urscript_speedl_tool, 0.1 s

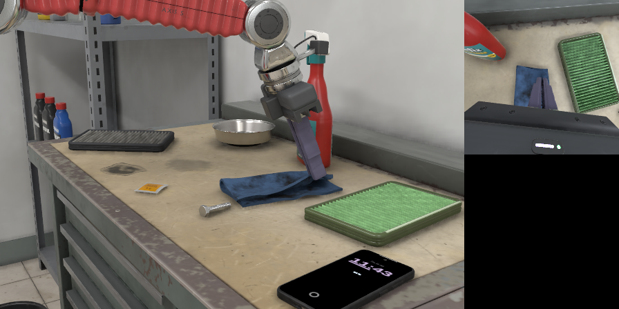R 147 277 910, 36 92 11, 29 0 -96, 4. Camera 1216, 0 26 96, 100 0 0

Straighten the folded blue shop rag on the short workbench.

speedl(in_tool([0.007, -0.003, -0.004, 0.00, 0.00, 0.00]), a=5)
rq_move(255)
